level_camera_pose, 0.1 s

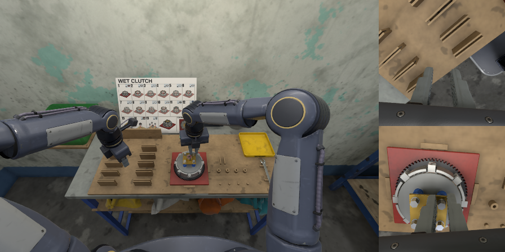R 19 610 438, 0 100 0, 99 0 17, 14. L -251 560 355, 0 100 0, 71 0 -70, 24. Base. Camera 723, 0 72 70, 100 0 0
R505653359500600500599500517014 L437640339500600500571500430024 B500500500

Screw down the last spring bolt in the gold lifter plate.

R504653360500600500597500526000
